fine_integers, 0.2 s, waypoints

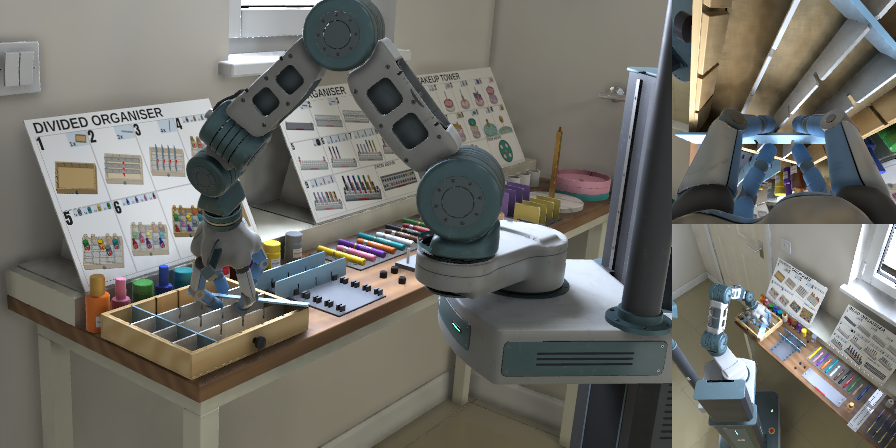R 493 -147 52, -10 -37 -92, 52 -81 27, 38, tips 0 -28 157, 28 0 157, 0 29 158, -28 0 157. Base. Camera 512 1222 589, -13 -95 -29, -99 12 5
49324,-14745,5154,26903,7291,-2784,3831,0,-2831,15735,2823,0,15743,0,2900,15753,-2824,0,15729,0,0,0

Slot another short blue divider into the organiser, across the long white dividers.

49132,-14900,5484,28210,7648,-1777,2562,0,-2247,15482,1878,0,15389,0,1957,15401,-1985,0,15374,3,-1,-3
